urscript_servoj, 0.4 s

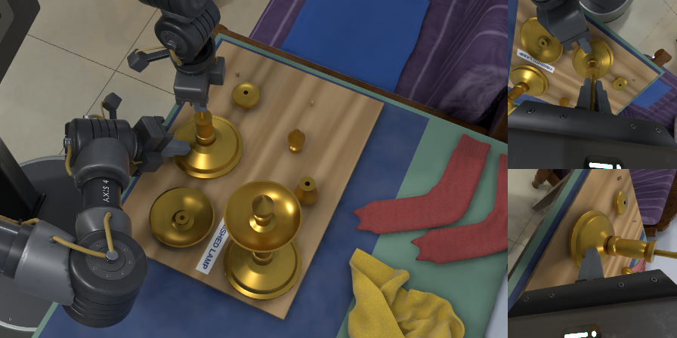R joints 75 4 -110 123 -51 -66 -128, 400 72 829, 51 51 -69, 50 48 72, 0. L joints 104 16 -98 119 -80 9 -158, 437 104 956, 2 0 -100, -17 99 0, 8. Torso joints 705. Camera 710 -479 1983, -13 42 -90, 96 28 -1
servoj([1.3165, 0.0770, -1.9175, 2.1399, -0.8907, -1.1457, -2.2325]) # right
rq_move(255) # right
servoj([1.8138, 0.2848, -1.7136, 2.0690, -1.4021, 0.1537, -2.7651]) # left
rq_move(237) # left
set_torso([0.705])

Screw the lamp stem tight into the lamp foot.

servoj([1.3071, 0.0813, -1.9269, 2.1240, -0.8606, -1.1340, -2.2674]) # right
servoj([1.7769, 0.2838, -1.6691, 2.0547, -1.4568, 0.1462, -2.7771]) # left
rq_move(202) # left
set_torso([0.706])
